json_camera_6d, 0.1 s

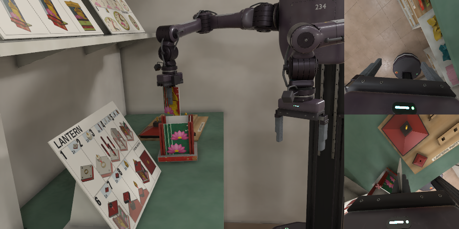R -3 -57 1405, 6 97 24, 73 -21 65, 2. L 355 75 906, 7 97 25, -68 -13 72, 110. Base. Camera 479, -7 -97 -25
{"right": {"position": [-0.003, -0.057, 1.405], "rotation": [-0.681, -0.135, 0.720, 0.730, -0.207, 0.651], "gripper": 0.002}, "left": {"position": [0.355, 0.075, 0.906], "rotation": [-0.727, 0.219, -0.651, -0.683, -0.134, 0.718], "gripper": 0.110}, "base": [0.000, 0.000, 0.000]}

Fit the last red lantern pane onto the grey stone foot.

{"right": {"position": [-0.015, -0.069, 1.356], "rotation": [-0.550, -0.160, 0.819, 0.833, -0.179, 0.524], "gripper": 0.000}, "left": {"position": [0.356, 0.075, 0.906], "rotation": [-0.727, 0.218, -0.651, -0.683, -0.136, 0.718], "gripper": 0.110}, "base": [0.000, 0.000, 0.000]}
